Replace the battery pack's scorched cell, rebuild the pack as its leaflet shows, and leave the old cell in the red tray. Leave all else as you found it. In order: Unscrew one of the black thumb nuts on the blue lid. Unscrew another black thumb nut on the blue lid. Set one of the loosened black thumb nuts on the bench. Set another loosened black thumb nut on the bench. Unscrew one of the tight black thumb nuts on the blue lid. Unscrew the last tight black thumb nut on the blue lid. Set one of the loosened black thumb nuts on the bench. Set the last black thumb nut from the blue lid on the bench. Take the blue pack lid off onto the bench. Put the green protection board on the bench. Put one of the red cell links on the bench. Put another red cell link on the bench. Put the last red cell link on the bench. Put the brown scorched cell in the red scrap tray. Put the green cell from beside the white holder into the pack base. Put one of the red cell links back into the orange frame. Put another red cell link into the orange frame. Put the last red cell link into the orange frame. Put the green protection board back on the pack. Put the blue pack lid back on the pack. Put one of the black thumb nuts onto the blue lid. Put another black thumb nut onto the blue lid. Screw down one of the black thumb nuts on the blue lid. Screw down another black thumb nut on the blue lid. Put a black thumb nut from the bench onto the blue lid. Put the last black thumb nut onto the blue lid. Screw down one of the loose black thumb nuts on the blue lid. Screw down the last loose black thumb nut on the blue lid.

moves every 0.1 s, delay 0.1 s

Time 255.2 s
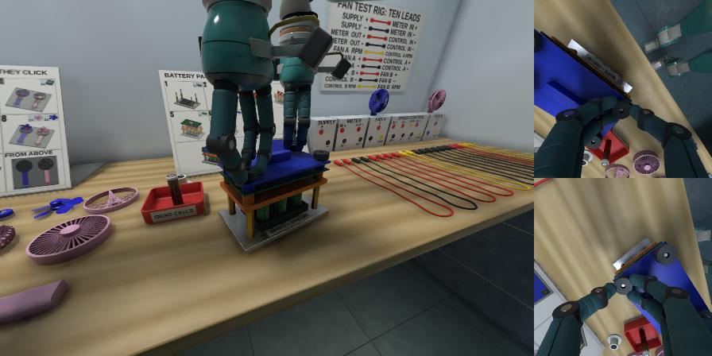C525 R514519334500600500497500400017t500482645i512517647m488513646e581466302 L495519301500600500465500406016t500517646i512484646m488484646e421466289 E494525

hold
Rt500514494i500487495m500493497 Lt500489496i500508497m500507498
Rt500506498i500494498m500497499 Lt500495498i500504499m500503499
Rt500499500i500501500m500501500 Lt500501500i500499500m500499500
Rt500498500i500502500m500502500 Lt500502500i500498500m500498500
Rt500497500i500503500m500503500 Lt500503500i500497500m500497500
Rt500497500i500504500m500504500 Lt500504500i500496500m500496500
Rt500493500i500507500m500509500 Lt500508500i500492500m500492500
Rt500495500m500509501 Lt500506500i500494500
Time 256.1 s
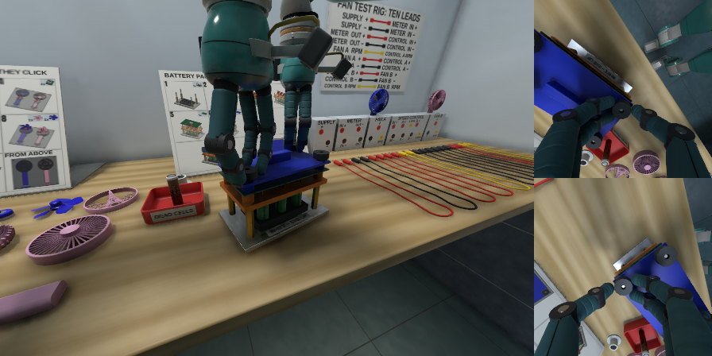C525 R514519334500600500497500400025t500477645i512522647m488518646e581466302 L495520301500600500465500406026t500522646i512479646m488480646e421466289 E494525

hold
Ri500501500
hold
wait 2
R500493499 L499492500
